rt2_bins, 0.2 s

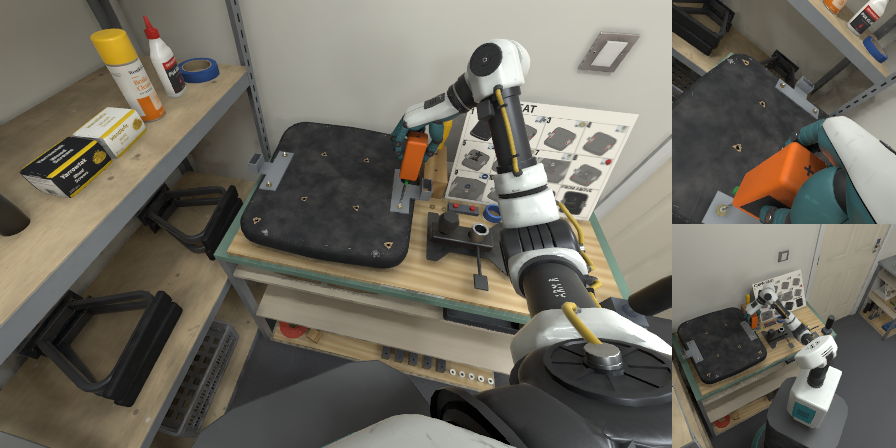R 507 -374 276, 3 1 -100, 57 82 2, 36, tips 16 19 124, 24 70 125, 6 70 125, -10 43 55, -22 42 51. Base. Head -20 50. Camera 73 -31 677, 59 -22 -78, -34 -94 0

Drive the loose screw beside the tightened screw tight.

0 128 128 128 128 128 128 199 128 128 128 128 128 128 128 128 128 128 128 128 128 128 128 128 128 128 128 128
